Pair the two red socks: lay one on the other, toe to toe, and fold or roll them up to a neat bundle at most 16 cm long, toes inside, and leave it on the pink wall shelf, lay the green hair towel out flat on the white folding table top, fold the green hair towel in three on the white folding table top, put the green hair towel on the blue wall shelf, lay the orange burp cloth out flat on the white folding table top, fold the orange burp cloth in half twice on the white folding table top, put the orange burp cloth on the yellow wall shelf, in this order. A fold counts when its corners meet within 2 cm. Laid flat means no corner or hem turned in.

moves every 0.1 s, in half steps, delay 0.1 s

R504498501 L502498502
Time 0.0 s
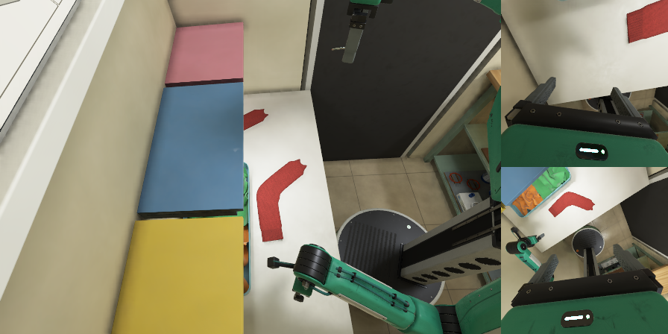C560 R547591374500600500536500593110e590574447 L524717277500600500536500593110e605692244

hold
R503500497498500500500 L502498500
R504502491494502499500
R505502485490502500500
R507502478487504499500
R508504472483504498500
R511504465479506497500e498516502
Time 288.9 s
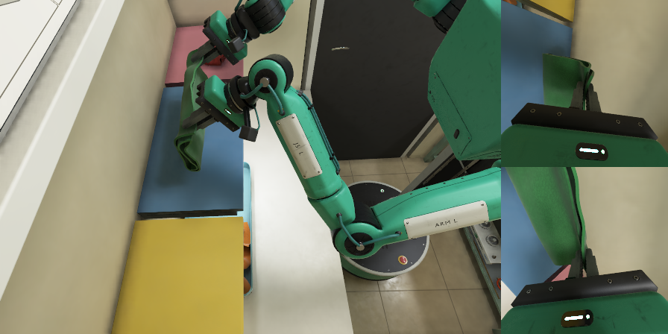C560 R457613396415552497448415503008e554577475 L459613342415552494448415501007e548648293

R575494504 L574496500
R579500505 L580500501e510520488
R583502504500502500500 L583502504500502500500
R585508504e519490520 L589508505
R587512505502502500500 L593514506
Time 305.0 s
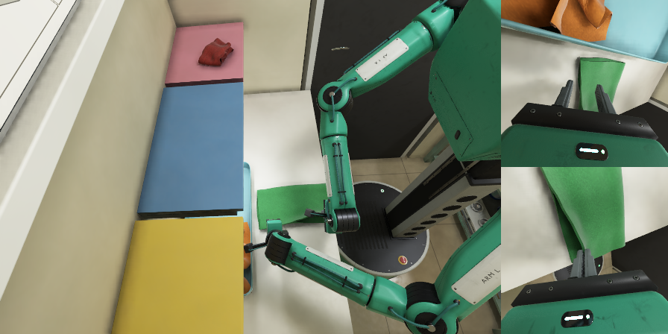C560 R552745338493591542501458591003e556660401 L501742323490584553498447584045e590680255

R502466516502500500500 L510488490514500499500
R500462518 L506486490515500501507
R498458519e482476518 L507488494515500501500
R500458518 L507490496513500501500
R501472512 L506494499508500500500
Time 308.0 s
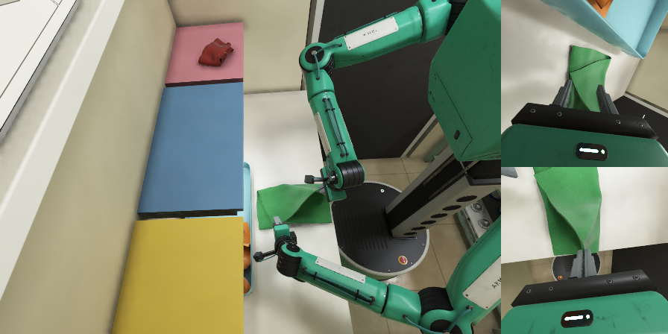C560 R548721351486596524485474595003e544646427 L507741326486570570491429570050e599685253

R503498503
R503498503
hold
hold
L523502509502498500505
L541506518504496499500
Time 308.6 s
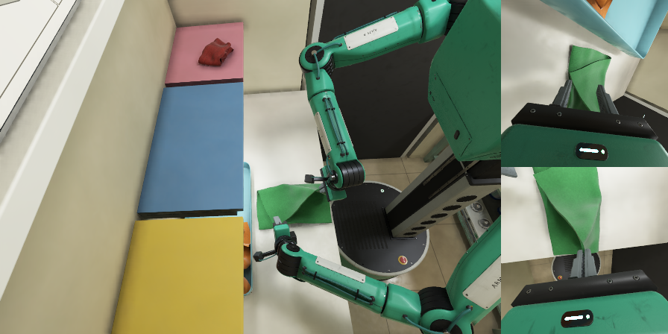C560 R548721351486596524485474595003e544646427 L507741326486570570491429570050e599685253

L548508522504496499500
L542508523506498499500
L534510525505498497500
L528510525505498497500
L522510524
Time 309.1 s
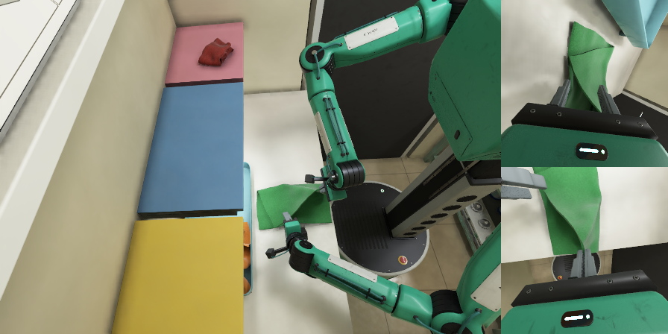C560 R548721351486596524485474595003e544646427 L516744331486568572488426567055e606688251

L520510524502500500504
L512508526
L508508529
L504506536498500500497e487504517
L501502541
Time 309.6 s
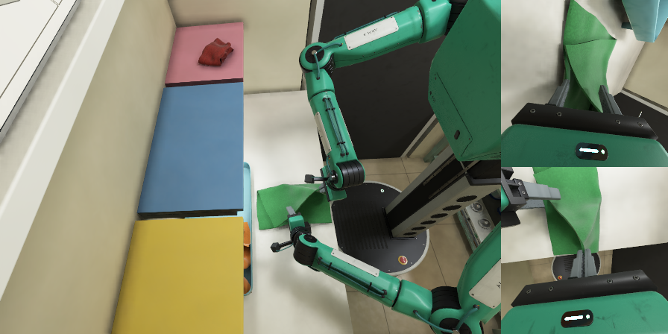C560 R548721351486596524485474595003e544646427 L520747337486566573487425565059e608690254

L498496539
L501500531500500500486
L502500516
L501502504500500500486
L503502495
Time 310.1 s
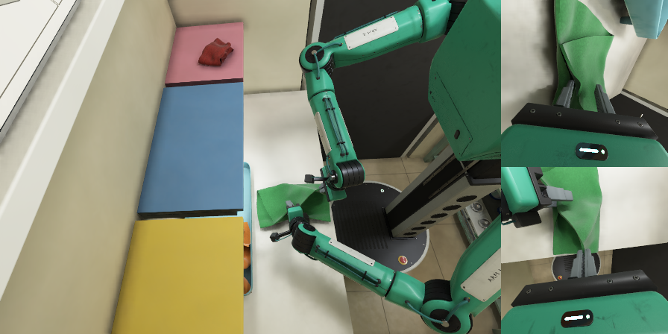C560 R548721351486596524485474595003e544645427 L520747345486567573487426566042e606692257

L505504493500500500486
L504504491
L504504491500500500486
L503502493
L503502497
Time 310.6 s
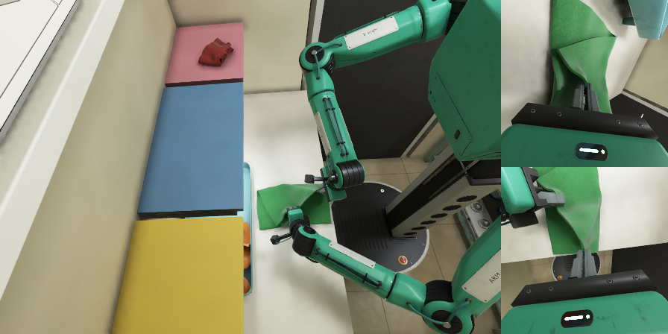C560 R548721351486596524485474595003e544645427 L520749343486567573487426566003e606691257

L502500500
hold
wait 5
L500498500
hold
hold
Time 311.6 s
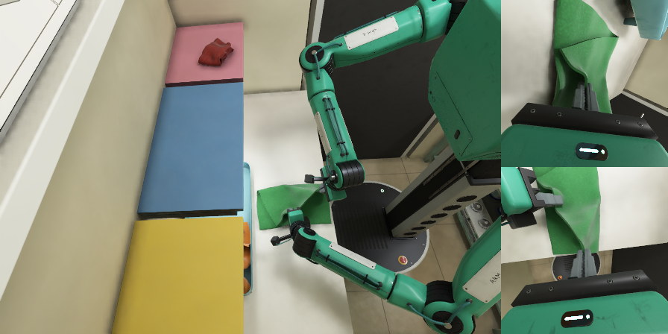C560 R548721351486596524485474595003e544645427 L520749342486567573487426566003e607691257

hold
R505502505 L493474506492500502500
R508508508500504500500 L486450511482500502500
R509510512500506498500 L481438516478502501500
R508508517500506498500 L482442520478502501500
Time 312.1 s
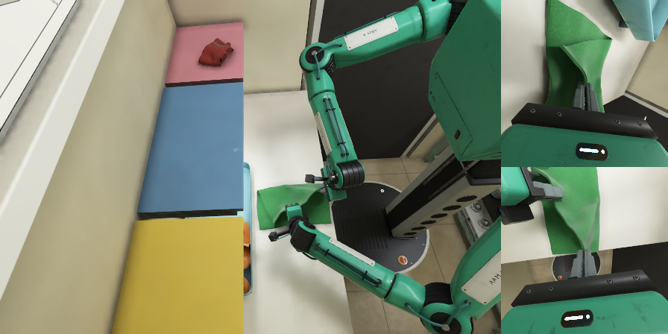C560 R549723352486596524486474596003e544646428 L518743343485572568488431571003e604689256

R508504519500504498500 L483448526478502501500
R509502521498504498500 L487452532478502501500
R510498525494506499500 L486456538478504501500
R509494531492506500500 L487460544476504501500
R508492537490504500500 L489462550474504502500
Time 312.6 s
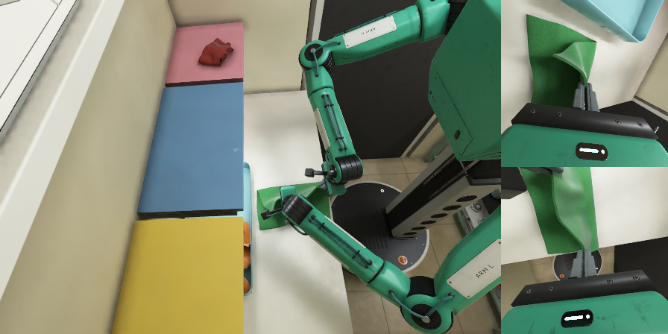C560 R550724357489597522491477597003e544648433 L513731350486584553490446584003e592685259

R506492544489504498500 L490464556474504502500
R506494546487506499500 L490470557476504501500
R505496548487506499500 L492480557476502501500
R505498548487504499500e511492569 L496490556476502501500
R505500548487502499500 L500498555478502501500
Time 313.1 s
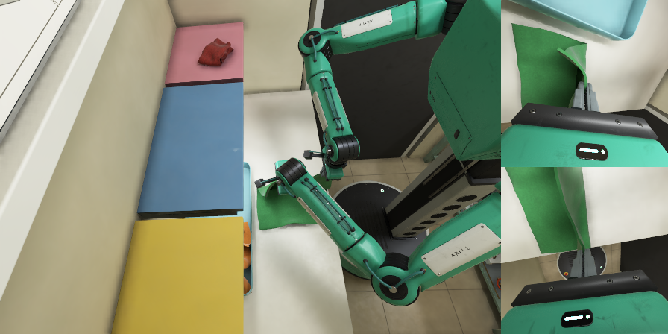C560 R551722368491599513495487599003e546648449 L510724364487593533493466594003e577681272

R505504548488502501500 L502502555478500501500
R505510550486502501500 L502506553478500501500
R503514551485502499500 L500510553478502503500
R502518553485504499500 L499516551478502501500e467484573
R502520553487504499500 L500520553478500501500
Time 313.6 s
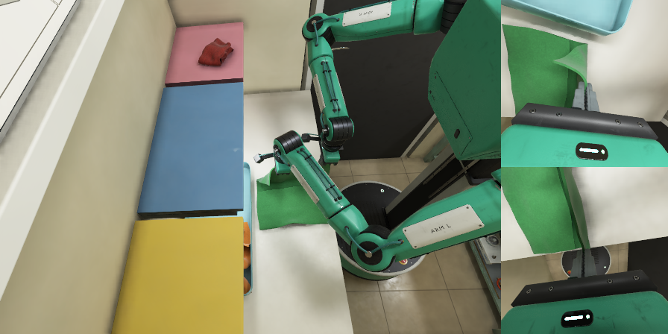C560 R552725381491600501496499600003e551647468 L509726378487598515494485599003e568679290

R501520551488502501500e533496566 L501522549478500503500
R501512533 L503514530
hold
L501498496500500500500
hold
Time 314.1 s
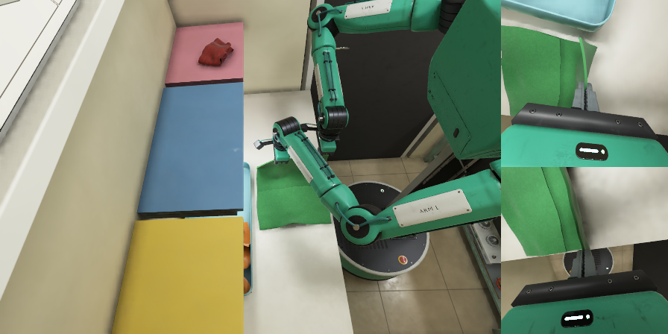C560 R551728390491599494498505600003e557647482 L509730387486599503494496600003e563677304

L502498498
hold
R502498502
hold
L503498497
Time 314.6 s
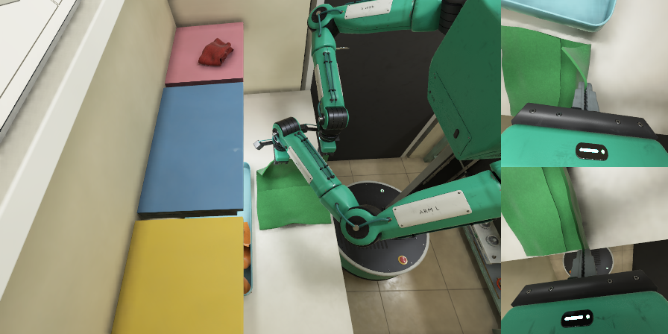C560 R551728390491599495498505600003e557647481 L509730387486599503495496600003e563677304

hold
hold
hold
hold
hold
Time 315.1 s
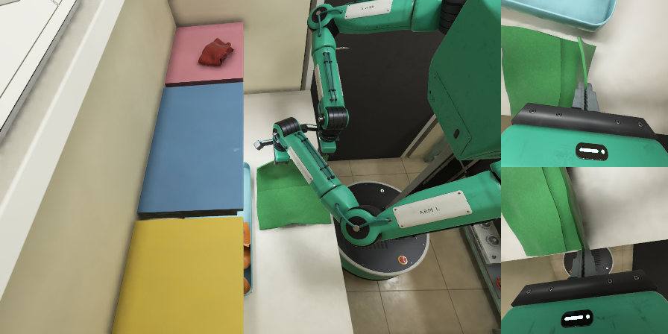C560 R551728390491599495498505600003e557647481 L509730387486599503495496600003e563677304

L502498498
hold
hold
hold
hold
hold
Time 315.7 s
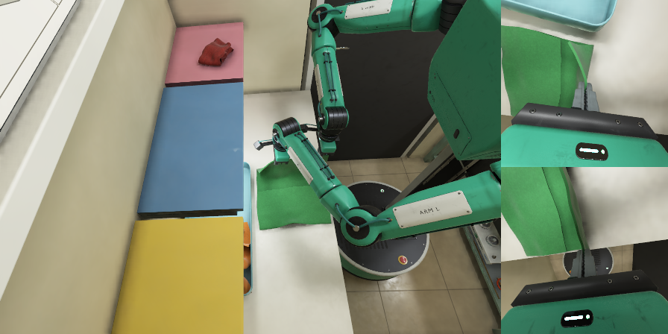C560 R551728390491599495498505600003e557647481 L509730387486599503495496600003e563677304

hold
hold
hold
hold
hold
hold
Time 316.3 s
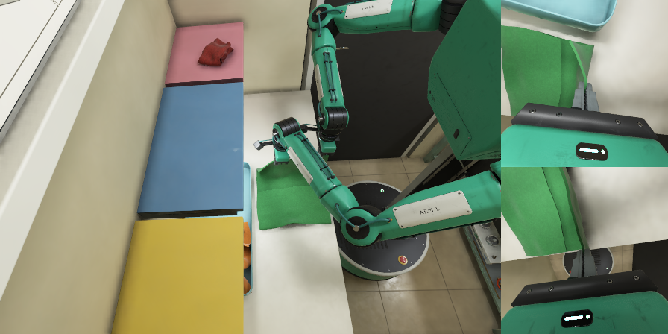C560 R551728390491599495498505600003e557647481 L509730387486599503495496600003e563677304

hold
L502498498500500500509
hold
L503498497500500500509
hold
L502500500500500500509
L500500498
L496498499
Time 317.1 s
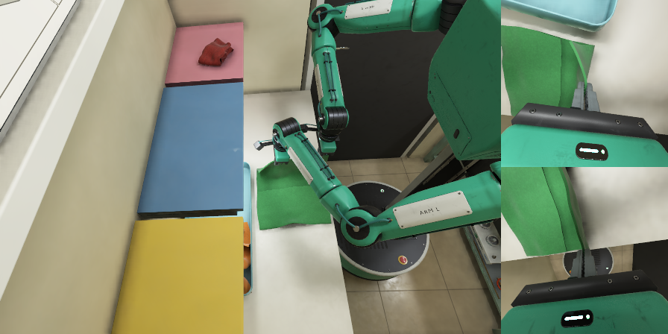C560 R551728390491599495498505600003e557647481 L509730386486599503495496600004e563677304

L493498497
L491498498
L487498499
L483498498
L481498496
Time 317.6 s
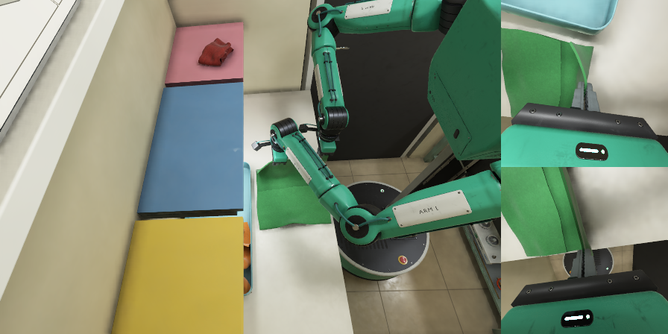C560 R551728390491599495498505600003e557647481 L507731386487599503495496600004e563676305

L477498497
L472498496
R508500498 L472498496
L472498494
R508500498500500498500 L470496494
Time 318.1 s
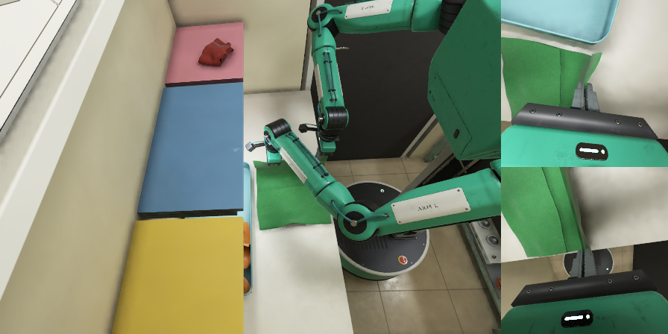C560 R551728390490599495498505600003e557647481 L502731386487599503495496600004e561674307

L468496495
L479496497
R506498499
hold
hold
